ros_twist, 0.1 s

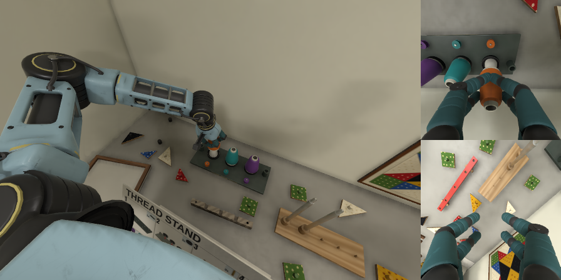R 403 -343 280, 0 0 -100, 74 67 0, 35, tips 19 -26 131, 19 26 131, -19 26 131, -19 -26 131. L 485 226 131, 27 0 -96, -1 100 0, 0, tips 18 4 131, 19 -6 131, -19 -24 131, -19 25 131. Base. Head 28 50. Camera 121 36 631, 56 30 -77, 47 -88 0

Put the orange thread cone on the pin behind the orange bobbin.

right_twist: {linear: {x: 0.000, y: 0.000, z: 0.000}, angular: {x: 0.00, y: 0.00, z: 0.00}}
right_gripper: {position: 0.035}
right_thumb: {thumb_x: 0.000, thumb_y: 0.000, thumb_z: 0.000}
right_index: {index_x: 0.000, index_y: 0.000, index_z: 0.000}
right_middle: {middle_x: 0.000, middle_y: 0.000, middle_z: 0.000}
right_ring: {ring_x: 0.000, ring_y: 0.000, ring_z: 0.000}
left_twist: {linear: {x: -0.005, y: 0.005, z: -0.053}, angular: {x: 0.00, y: 0.00, z: 0.00}}
left_gripper: {position: 0.000}
left_thumb: {thumb_x: 0.000, thumb_y: 0.000, thumb_z: 0.000}
left_index: {index_x: 0.000, index_y: 0.000, index_z: 0.000}
left_middle: {middle_x: 0.000, middle_y: 0.000, middle_z: 0.000}
left_ring: {ring_x: 0.000, ring_y: 0.000, ring_z: 0.000}
cmd_vel: {linear: {x: 0.000, y: 0.000}, angular: {z: 0.00}}
head: {pan: 0.00, tilt: 0.00}
